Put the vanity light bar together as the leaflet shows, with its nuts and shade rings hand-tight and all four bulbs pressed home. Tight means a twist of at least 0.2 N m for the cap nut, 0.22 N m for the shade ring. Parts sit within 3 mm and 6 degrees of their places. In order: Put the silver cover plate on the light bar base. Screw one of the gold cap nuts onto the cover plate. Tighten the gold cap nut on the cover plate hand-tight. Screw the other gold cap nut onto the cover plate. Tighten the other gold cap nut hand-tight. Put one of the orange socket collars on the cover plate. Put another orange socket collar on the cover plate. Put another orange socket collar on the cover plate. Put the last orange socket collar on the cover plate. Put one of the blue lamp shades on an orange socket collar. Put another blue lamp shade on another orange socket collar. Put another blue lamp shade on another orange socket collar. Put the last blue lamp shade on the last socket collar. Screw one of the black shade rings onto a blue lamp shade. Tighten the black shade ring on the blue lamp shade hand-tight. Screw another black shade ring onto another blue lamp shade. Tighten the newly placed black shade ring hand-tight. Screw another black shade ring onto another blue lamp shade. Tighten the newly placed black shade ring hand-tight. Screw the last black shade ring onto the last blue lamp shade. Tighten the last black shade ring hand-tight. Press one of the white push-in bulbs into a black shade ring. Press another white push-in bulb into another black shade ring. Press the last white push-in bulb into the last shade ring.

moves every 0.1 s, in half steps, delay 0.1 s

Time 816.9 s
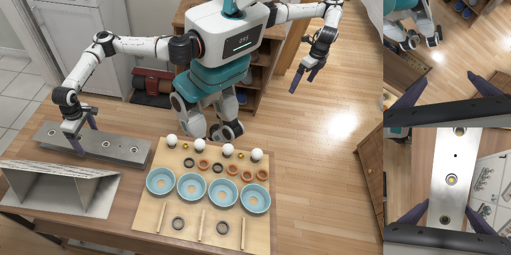C552 R400719399499600497480497402110e420645470 L635695466497600502577501564128e669634535

R500490500500502500500
R500498500
R500506500
R502508501
R502506501
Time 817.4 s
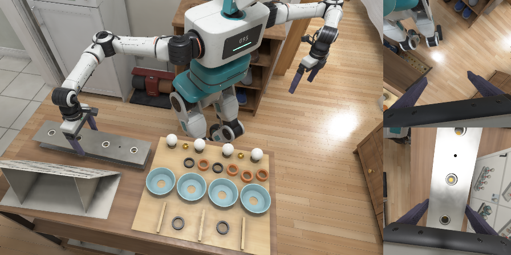C552 R400720399499600498479497402110e419645469 L635694466497600502577501564128e669634535

hold
hold
hold
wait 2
R500510500
R500524500
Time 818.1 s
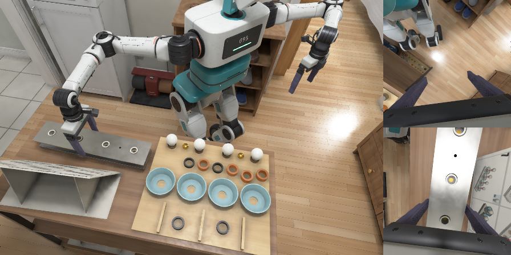C552 R400722399499600497479497402110e420646469 L636694466497600502577501564128e669634535

R498532501
R498530501e502518501
R499524502
R502516501
R502510501
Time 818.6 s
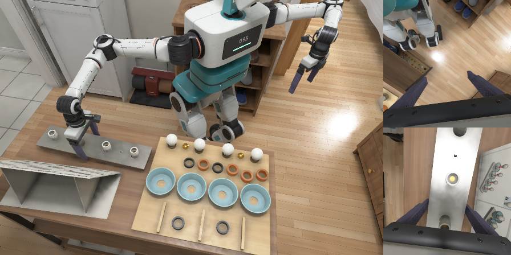C552 R399731399499600497479497402110e420649469 L635694466497600502577501564128e669634535

R502508501
R500504500
hold
hold
R500506500499500502514
hold
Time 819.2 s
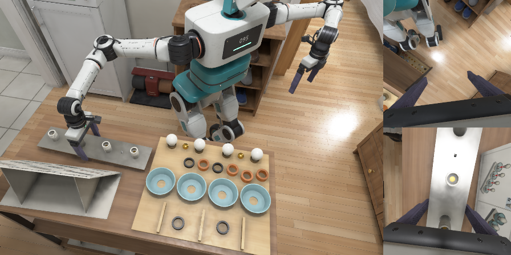C552 R399731399499600497479497402110e420650468 L636695466497600502577501564128e669634535

R502506501500500500500
hold
hold
R499500502
hold
